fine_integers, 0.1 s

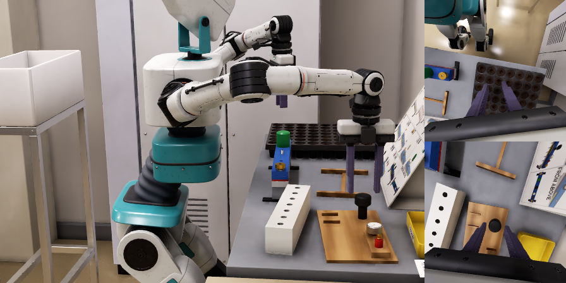R 506 -344 88, 0 0 -100, 100 2 0, 52. L 329 293 172, 0 0 -100, -24 97 0, 38. Base. Camera 252 -1898 615, -7 96 -25, 100 7 -3
50632,-34427,8783,21944,22476,-32,5157,32939,29265,17169,-3752,31148,34,3791,0,0,0

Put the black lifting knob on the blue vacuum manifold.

50631,-34427,6411,21983,22527,22,5157,32967,29254,17147,-3755,31147,33,3791,7,-3,3
